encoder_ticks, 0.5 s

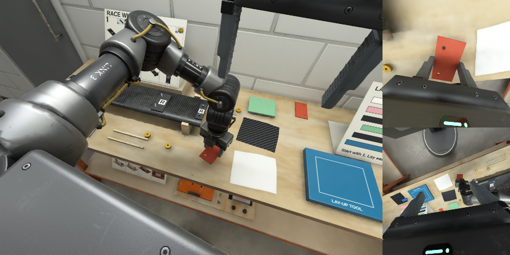R joints 145 0 -83 99 -84 55 -164, 316 23 541, 0 0 -100, 0 100 0, 110. L joints 91 12 -120 97 -60 -2 -19, 491 118 56, 0 0 -100, -22 -97 0, 57. Torso joints 804. Base. Head 26 52. Camera 118 33 673, 55 27 -79, 44 -90 0
3702,2045,1104,3174,1097,2678,186,110,3083,2187,677,3148,1366,2020,1827,57,804,0,0,2048,2345,2640

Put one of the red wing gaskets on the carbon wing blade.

3702,2046,1104,3174,1096,2679,185,110,3195,2302,687,3222,1331,2096,1833,48,804,0,0,2048,2344,2640
